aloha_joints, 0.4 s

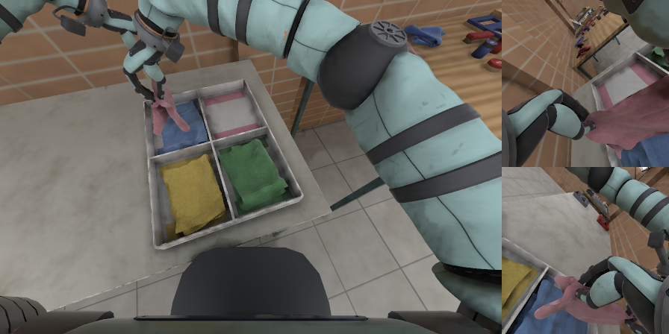R joints 114 10 -67 52 132 -77 -9, 511 214 185, 0 0 -100, -7 100 0, 2, tips 13 35 102, 19 48 104, 4 50 105. L joints 92 70 -61 76 132 -78 -4, 637 261 185, 0 0 -100, -62 78 0, 0, tips 14 -36 103, 15 -49 105, 4 -48 104. Torso joints 159. Base. Head 0 49. Camera 192 2 451, 46 0 -89, 0 -100 0
[1.599, 1.228, -1.066, 1.326, 2.298, -1.370, -0.075, 0.00, 0.014, -0.036, 0.103, 0.015, -0.049, 0.105, 0.004, -0.048, 0.104, 1.984, 0.171, -1.170, 0.907, 2.302, -1.349, -0.149, 0.02, 0.013, 0.035, 0.102, 0.019, 0.048, 0.104, 0.004, 0.050, 0.105, 0.159, 0.000, 0.000, 0.000, 0.000, 0.849]

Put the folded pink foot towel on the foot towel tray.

[1.554, 1.207, -1.070, 1.350, 2.241, -1.301, -0.075, 0.00, 0.016, -0.055, 0.094, 0.016, -0.034, 0.099, 0.004, -0.044, 0.102, 1.927, 0.194, -1.184, 0.974, 2.256, -1.308, -0.159, 0.00, 0.016, 0.052, 0.094, 0.017, 0.035, 0.099, 0.004, 0.043, 0.101, 0.159, 0.000, 0.000, 0.000, 0.000, 0.849]
